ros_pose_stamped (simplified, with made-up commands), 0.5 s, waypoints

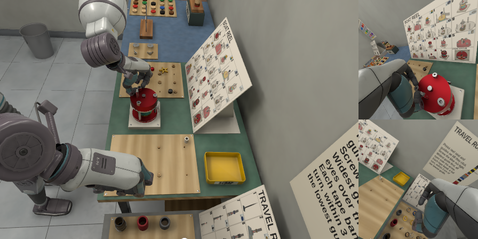R 572 -405 228, 1 0 -100, 100 -1 1, 10, tips 24 37 133, 26 79 135, 9 55 92. L 585 35 106, 0 -1 -100, -63 -77 1, 6, tips 24 -39 133, 26 -78 135, 9 -54 93. Base. Camera 643 -603 728, 11 62 -78, 99 -7 8
right_pose: {position: {x: 0.5721, y: -0.4049, z: 0.2277}, orientation: {x: 0.711, y: 0.703, z: 0.001, w: 0.003}}
right_gripper: {position: 0.0100}
right_thumb: {thumb_x: 0.0242, thumb_y: 0.0367, thumb_z: 0.1327}
right_index: {index_x: 0.0260, index_y: 0.0795, index_z: 0.1352}
right_middle: {middle_x: 0.0090, middle_y: 0.0547, middle_z: 0.0923}
left_pose: {position: {x: 0.5850, y: 0.0347, z: 0.1062}, orientation: {x: 0.941, y: -0.337, z: 0.001, w: 0.007}}
left_gripper: {position: 0.0064}
left_thumb: {thumb_x: 0.0238, thumb_y: -0.0392, thumb_z: 0.1330}
left_index: {index_x: 0.0264, index_y: -0.0776, index_z: 0.1347}
left_middle: {middle_x: 0.0087, middle_y: -0.0544, middle_z: 0.0928}
base: {forward: 0.0000, left: 0.0000, turn_left: 0.000}

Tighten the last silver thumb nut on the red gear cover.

right_pose: {position: {x: 0.5720, y: -0.4043, z: 0.2286}, orientation: {x: 0.711, y: 0.703, z: 0.002, w: 0.003}}
right_gripper: {position: 0.0103}
right_thumb: {thumb_x: 0.0242, thumb_y: 0.0367, thumb_z: 0.1328}
right_index: {index_x: 0.0255, index_y: 0.0791, index_z: 0.1349}
right_middle: {middle_x: 0.0089, middle_y: 0.0547, middle_z: 0.0925}
left_pose: {position: {x: 0.5839, y: 0.0348, z: 0.1054}, orientation: {x: 0.942, y: -0.336, z: -0.002, w: 0.001}}
left_gripper: {position: 0.0001}
left_thumb: {thumb_x: 0.0260, thumb_y: -0.0577, thumb_z: 0.1252}
left_index: {index_x: 0.0292, index_y: -0.0602, index_z: 0.1274}
left_middle: {middle_x: 0.0088, middle_y: -0.0545, middle_z: 0.0889}
